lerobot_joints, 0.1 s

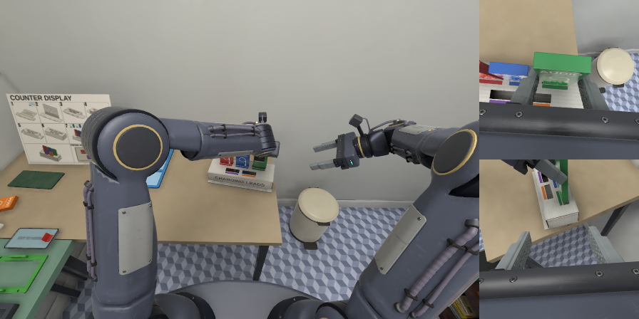R joints -8 25 -39 92 -129 -75 -117, 505 -237 997, 26 74 -62, 94 -34 -1, 76. L joints -33 43 5 90 -62 38 68, 569 -63 954, 61 -9 -79, -16 -99 0, 52. Torso joints 454. Base. Head 2 47. Camera 52 1 1467, 68 2 -73, 3 -100 0
{"right_j1.pos": -8.5, "right_j2.pos": 25.2, "right_j3.pos": -38.8, "right_j4.pos": 91.9, "right_j5.pos": -129.2, "right_j6.pos": -75.0, "right_j7.pos": -117.4, "right_grip.pos": 69, "left_j1.pos": -33.1, "left_j2.pos": 43.1, "left_j3.pos": 4.5, "left_j4.pos": 89.7, "left_j5.pos": -62.0, "left_j6.pos": 38.3, "left_j7.pos": 67.6, "left_grip.pos": 47, "t1.pos": 453.8, "forward.pos": 0.0, "left.pos": 0.0, "turn_left.pos": 0.0, "pan.pos": 1.7, "tilt.pos": 47.1}

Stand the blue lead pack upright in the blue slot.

{"right_j1.pos": -8.5, "right_j2.pos": 25.1, "right_j3.pos": -38.8, "right_j4.pos": 91.9, "right_j5.pos": -129.3, "right_j6.pos": -75.1, "right_j7.pos": -117.4, "right_grip.pos": 69, "left_j1.pos": -32.3, "left_j2.pos": 44.2, "left_j3.pos": 4.7, "left_j4.pos": 87.7, "left_j5.pos": -61.7, "left_j6.pos": 38.1, "left_j7.pos": 66.4, "left_grip.pos": 42, "t1.pos": 453.8, "forward.pos": 0.0, "left.pos": 0.0, "turn_left.pos": 0.0, "pan.pos": 1.8, "tilt.pos": 47.1}
